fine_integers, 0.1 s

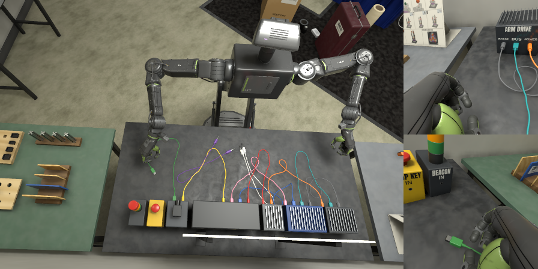R 431 -528 76, 31 23 -92, 61 -80 0, 4, tips 17 33 106, 18 61 108, 6 44 74, -10 40 66, -21 39 59. L 365 451 117, 24 -30 -92, -78 -63 0, 5, tips 18 -32 107, 18 -61 108, 7 -44 74, -10 -40 66, -22 -39 60. Base. Camera 790 -334 1258, -40 5 -92, -1 100 6
43098,-52847,7624,-28069,-9479,-5732,397,1718,3325,10639,1807,6088,10791,631,4355,7411,-985,4010,6596,-2146,3925,5941,36514,45088,11732,26397,-12655,5265,539,1797,-3202,10683,1816,-6097,10768,651,-4385,7373,-999,-4009,6566,-2153,-3892,5959,0,0,0

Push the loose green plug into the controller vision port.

44381,-53841,4999,-28066,-9475,-5740,397,1719,3320,10640,1795,6102,10797,622,4357,7399,-992,4026,6548,-2128,3923,5949,36555,45087,11717,26395,-12650,5257,528,1790,-3208,10682,1812,-6075,10765,648,-4431,7314,-1003,-4000,6567,-2095,-3904,5898,0,1,0
